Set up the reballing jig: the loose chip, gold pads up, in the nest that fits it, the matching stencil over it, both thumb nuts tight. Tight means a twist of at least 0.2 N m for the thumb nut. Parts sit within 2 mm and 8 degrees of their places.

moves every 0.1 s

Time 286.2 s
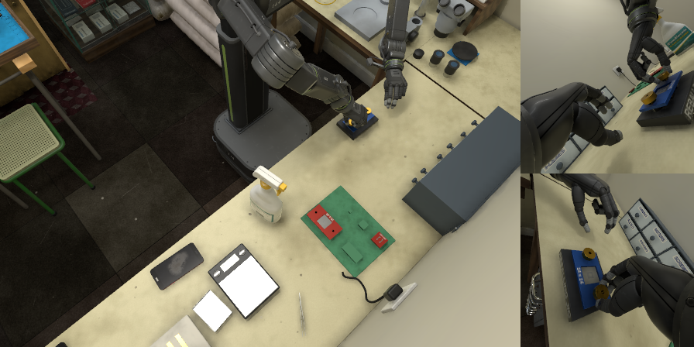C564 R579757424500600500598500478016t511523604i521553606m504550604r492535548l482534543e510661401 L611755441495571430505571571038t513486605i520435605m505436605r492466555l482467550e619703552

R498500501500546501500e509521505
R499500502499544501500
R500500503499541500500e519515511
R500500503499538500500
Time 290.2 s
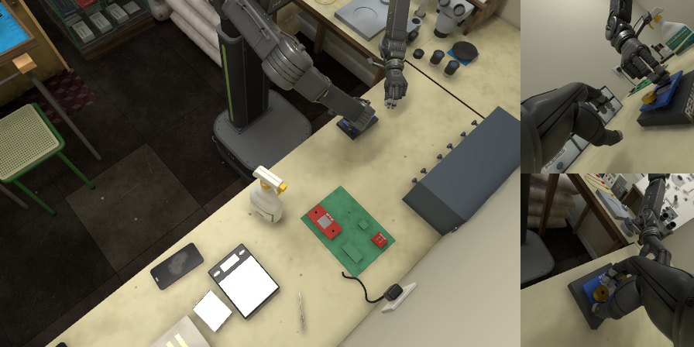C564 R579757425501600500538499592036t513515605i520564606m505564605r491534556l482533550e516666405 L611755441495571430505571571038t513486605i520435605m505436605r492466555l482467550e619703552

R498500500500454500500e516537515
R498500500500460500500 Le501499497
R499500501500465500500e522520520
R500499501500476500500
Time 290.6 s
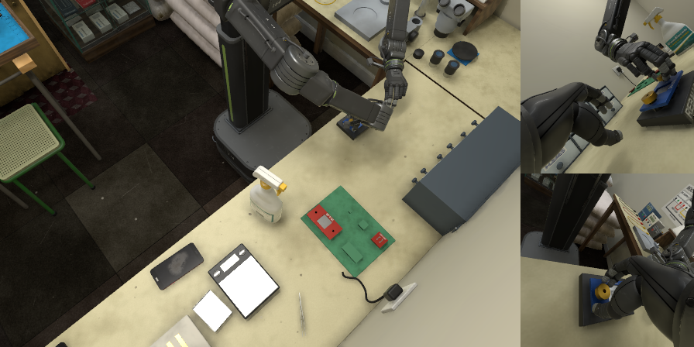C564 R579758425500600501488499599036t513515605i520564606m505564605r491534556l482533550e522676410 L611755441495571430505571571038t513486605i520435605m505436605r492466555l482467550e619703552

R499499502500487500500
hold
hold
hold
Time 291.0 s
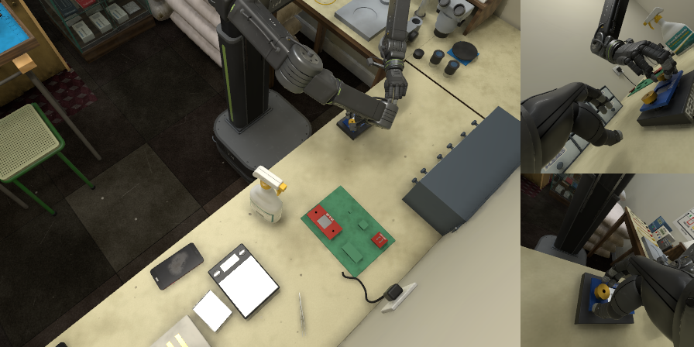C564 R579757425500600501477499597036t513515605i520564606m505564605r491534556l482533550e524677412 L611755441495571430505571571038t513486605i520435605m505436605r492466555l482467550e619703552

Rt500502500i500498500
R499499500500501500500t500506500i500494500m500496501
R500499500500502500500
R499499500500503500500t500505500i500494500m500495500
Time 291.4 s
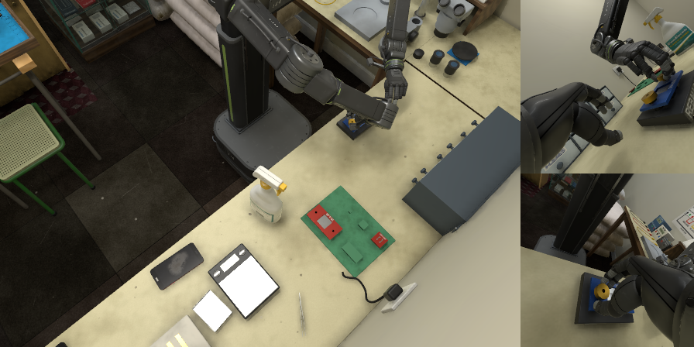C564 R579757425500600501478499597029t513519605i520559606m505562606r491534556l482533550e524677412 L611755441495571430505571571038t513486605i520435605m505436605r492466555l482467550e619703552

R499499500500503500500t500505500i500494500m500494500
R498499501500504500500t500505500i500499500m500494500
R498499500500505500500t500505500m500495500
R498499500500506500500t500500499m500494499
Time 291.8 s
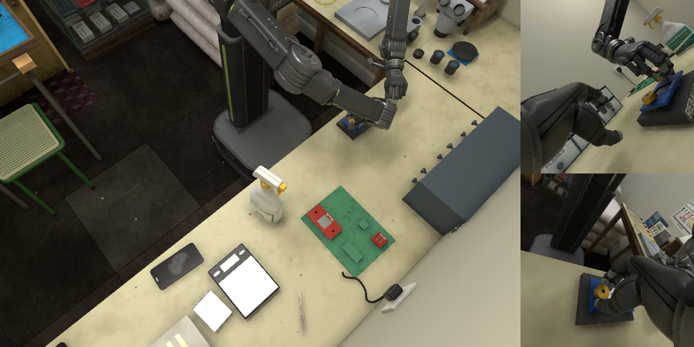C564 R579757425500600501483499599021t512523605i520558606m505555606r491534556l482533550e523677411 L611755441495571430505571571038t513486605i520435605m505436605r492466555l482467550e619703552

R499500500500511500500t500502499i499497499m500498499
R498500501500518500500t501509497i499493498m500496498r500500499
R498500500500525499500t502515496i499490498m500494498r500500497l500500498
R498499499500529499500t502520494i499489497m500492497
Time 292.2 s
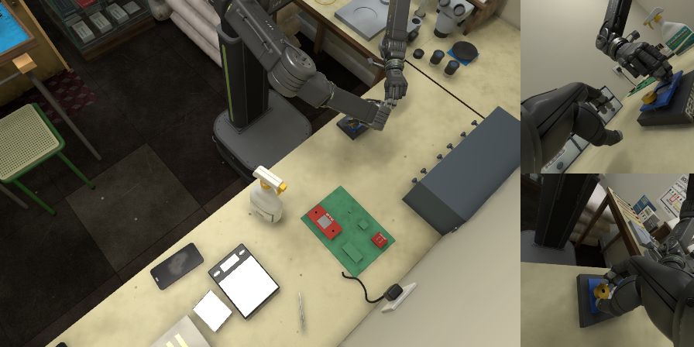C564 R579758425500600500506500600017t511524604i520555605m505553605r491534554l482533549e519676408 L611755441495571430505571571038t513486605i520435605m505436605r492466555l482467550e620703552

R498499499500534500500t503519494l501500498
R498499500500537500500r500500498l501500498
R498499500500541500500t505517494r500500498
R498499500500543500500r500500498l500500498
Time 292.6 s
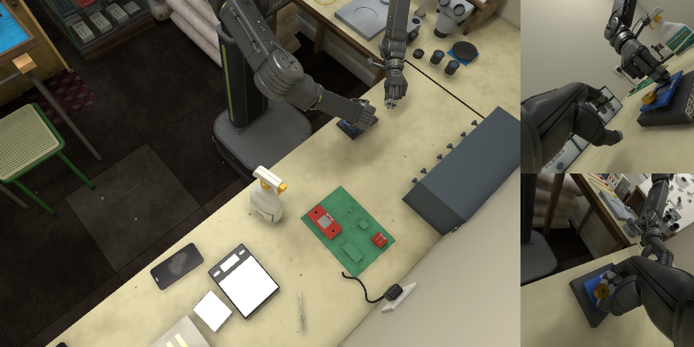C564 R579758425500600500549501587016t510525604i521555605m506552605r492534551l483533547e511672402 L611755441495571430505571571038t513486605i520435605m505436605r492466555l482467550e620703552

R498499501500546500500t506518494r500500498l500500498
R498498501500546499500
R498498501500539499500r500500498l500500498
R498498501500530499500
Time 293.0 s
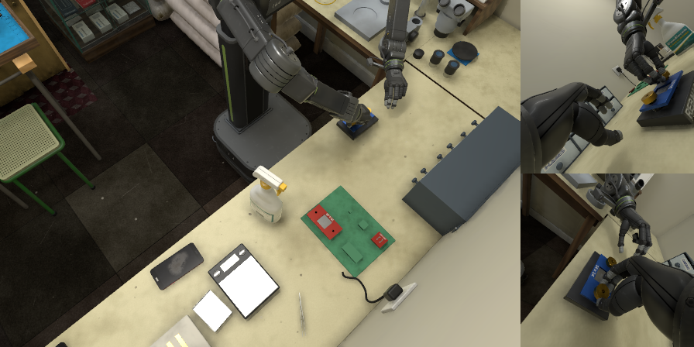C564 R579758424500600500585500552016t511525604i521555605m506552605r492534549l482533545e509662401 L611755441495571430505571571038t513486605i520435605m505436605r492466555l482467550e619703552

R498498501500523500500
R499498502500520500500t507518494r500501499l500501499
R500498501500520500500e508490505
R499498501500528500500
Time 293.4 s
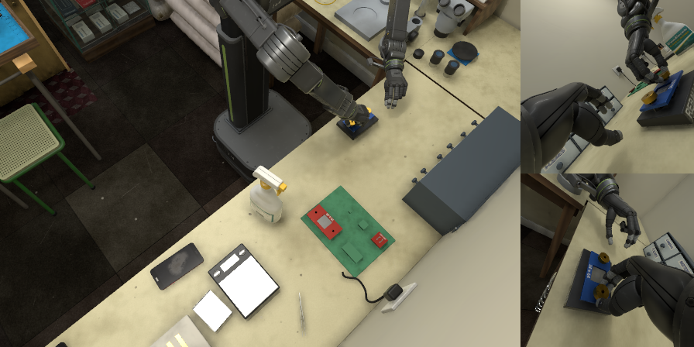C564 R579757424501600501596499529016t511524604i521554605m506551604r492534548l482534543e513655403 L611755441495571430505571571038t513486605i520435605m505436605r492466555l482467550e619703552

R499499501499539500500e496506497
R498500501499546501500m499497498r500501499l500501499e489518493
R498499502499548502500e484533491 Le500502499
R499499502500548501500e483544492
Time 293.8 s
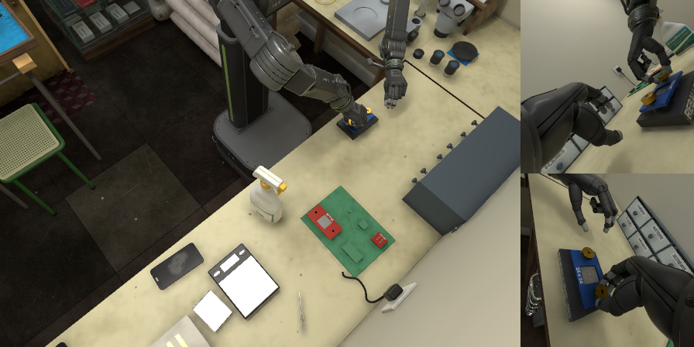C564 R579757424500600500597500475016t512524604i520554605m505551604r492535547l482535543e509661401 L611755441495571430505571571038t513486605i520435605m505436605r492466555l482467550e619703552

R499500502500547501500e490546498
R499500502500544501500
R500500502500542500500
R500500502500539500500t507520494m500497500r500501499e520517512
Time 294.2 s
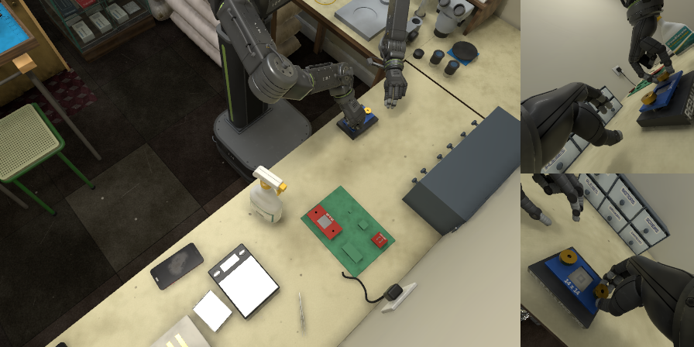C564 R578758424500600501571501430016t512524604i520554605m505551604r492535547l482535543e508674401 L611755441495571430505571571038t513486605i520435605m505436605r492466555l482467550e619703552

R501500502499536500500e525507514
R501500502499531500500e529496515
R502499501499526500500e529489516
R502499501500518500500
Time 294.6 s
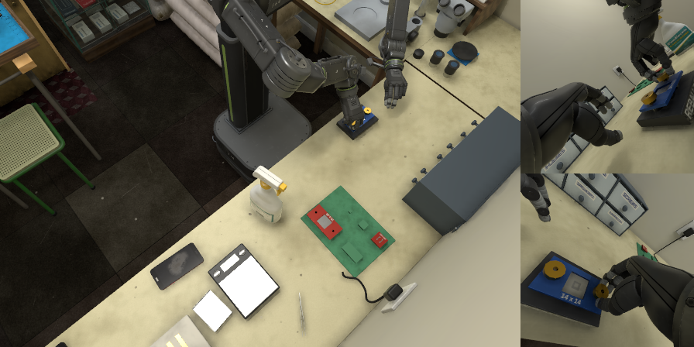C564 R578757424500600500541500409016t512524605i520554605m505551605r492536547l482535542e516674406 L611755441495571430505571571038t513486605i520435605m505436605r492466555l482467550e619703552

hold
hold
hold
R502500500t506517495i498493498m500498499
R502500500500499500500t503507498i499497499m500499499
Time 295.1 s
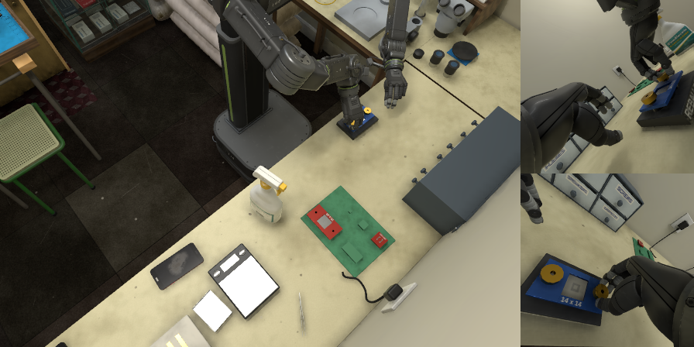C564 R578757424499600500536500407016t512524605i520554605m505551605r492536547l482535542e519673407 L611755441495571430505571571038t513486605i520435605m505436605r492466555l482467550e619703552

R502500500500498500500t500499500i500501500m500501500
R502500500500497500500t500499500e502497501
R501499501500496500500t501499500i501502500m500502500
R500499501500494500500t501499500i500503500m500503500
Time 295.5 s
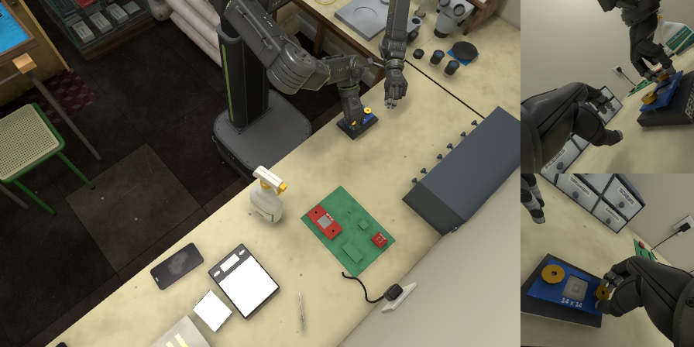C564 R578758424499600500539501408020t511521605i520555605m505552605r492536547l482535542e519672407 L611755441495571430505571571038t513486605i520435605m505436605r492466555l482467550e619703552

R499499501500487499500t501497499i500505500m500506500
R499500500500479499500t502493499i500508500m500512500r500499501l500499503
R499500500500469500500t501494500i500506501m500509501r500498505l501498503
R498500500500462500500t501496500i500503500r500499504l500498505e476496485
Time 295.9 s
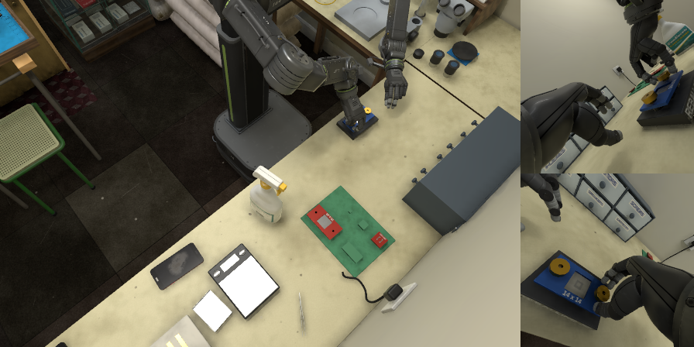C564 R579758424499600500558500419034t512515604i520563605m505562605r492535548l482534544e516670405 L611755441495571430505571571038t513486605i520435605m505436605r492466555l482467550e619703552

R499499500500456500500t500499500r500499506l500499503e467501482
R499499499501451500500l500500502e463503482
R500498500501447499500i500501500r500499504l500500501
R500499500501444499500l501500501e489478494
